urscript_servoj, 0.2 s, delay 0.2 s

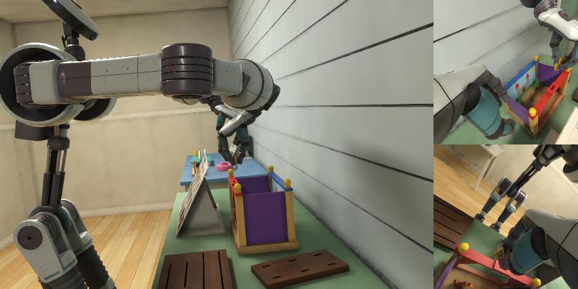R joints 101 32 -95 93 124 -94 -115, 579 -48 1065, 1 11 -99, -99 11 0, 2, tips 21 46 153, 29 67 155, 5 68 154. L joints 125 70 -121 122 -92 36 -150, 584 215 1103, -13 -26 -96, -89 45 0, 38, tips 21 -29 153, 30 -87 154, 6 -87 155. Torso joints 542. Base. Camera 474 -1225 1252, 4 99 -11, 100 -5 -9
servoj([1.7562, 0.5519, -1.6516, 1.6217, 2.1595, -1.6374, -2.0069]) # right
rq_move(252) # right
set_thumb([0.021, 0.046, 0.153]) # right
set_index([0.029, 0.067, 0.155]) # right
set_middle([0.005, 0.068, 0.154]) # right
servoj([2.1766, 1.2144, -2.1204, 2.1242, -1.5975, 0.6362, -2.6159]) # left
rq_move(174) # left
set_thumb([0.021, -0.029, 0.153]) # left
set_index([0.030, -0.087, 0.154]) # left
set_middle([0.006, -0.087, 0.155]) # left
set_torso([0.542])
set_base([0.000, 0.000, 0.0000])

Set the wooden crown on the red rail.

servoj([1.7422, 0.4618, -1.6614, 1.5872, 2.1416, -1.6524, -2.0496]) # right
rq_move(255) # right
set_thumb([0.022, 0.057, 0.149]) # right
set_index([0.030, 0.059, 0.152]) # right
set_middle([0.006, 0.065, 0.153]) # right
servoj([2.1784, 1.2156, -2.1195, 2.1260, -1.5986, 0.6370, -2.6143]) # left
set_base([0.000, 0.000, 0.0001])
